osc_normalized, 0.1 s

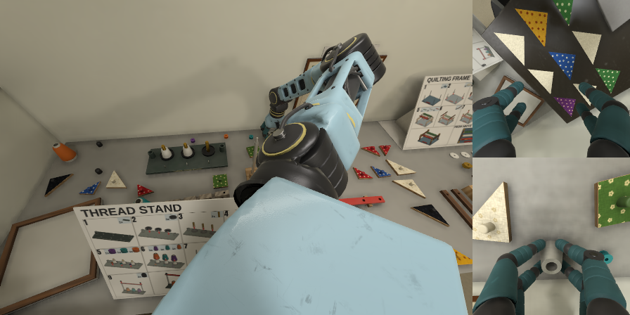R 207 -678 20, 3 -4 -100, 87 50 0, 13, tips 19 -16 131, 19 14 132, -19 17 131, -19 -14 131. L 434 315 313, 0 0 -100, 13 99 0, 80, tips 18 48 131, 19 -48 131, -19 -49 131, -19 48 131. Base. Head -64 52. Camera 85 -68 632, 27 -55 -79, -90 -44 0

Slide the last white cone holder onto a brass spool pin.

[0.000, 0.000, 0.000, 0.000, 0.000, 0.000, 0.97, 0.001, 0.050, -0.008, 0.000, -0.058, -0.017, 0.000, -0.069, -0.014, 0.000, 0.036, -0.018, 0.000, 0.000, 0.000, 0.000, 0.000, 0.000, -0.45, 0.000, 0.000, 0.000, 0.000, 0.000, 0.000, 0.000, 0.000, 0.000, 0.000, 0.000, 0.000, 0.000, 0.000, 0.000, 0.000, 0.000]
